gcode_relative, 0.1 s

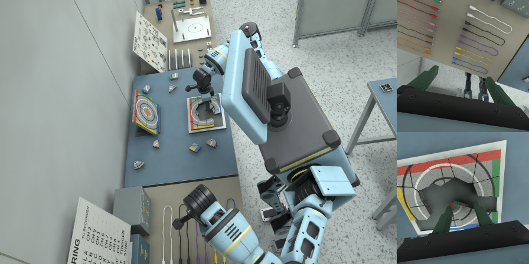R 300 -475 900, 0 0 -100, -5 -100 0, 48. L 418 271 1172, -1 0 -100, 0 -100 0, 110. Base. Camera 372 616 2158, 1 -59 -80, -97 19 -15

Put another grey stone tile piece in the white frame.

T1 G91 G1 X0.1 Y0.1 Z-2.2 A0.0 B0.0 C0.0 S38.9
